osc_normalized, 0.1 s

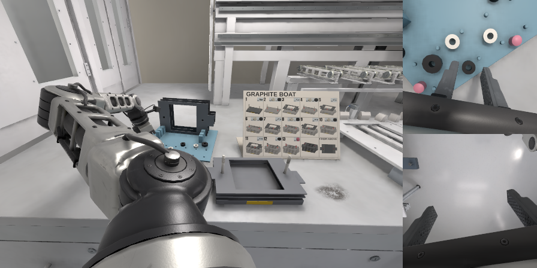R 160 -554 1023, 0 0 -100, 0 100 0, 110. L -1 749 879, 30 10 -95, 32 -95 0, 35. Base. Head 77 28. Camera 61 89 1259, 20 86 -47, 97 -23 0

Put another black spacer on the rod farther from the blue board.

[0.000, 0.000, 0.000, 0.000, 0.000, 0.000, -1.00, -0.001, 0.000, -0.045, 0.000, 0.000, 0.000, 0.36, 0.000, 0.000, 0.000, 0.000, 0.000]
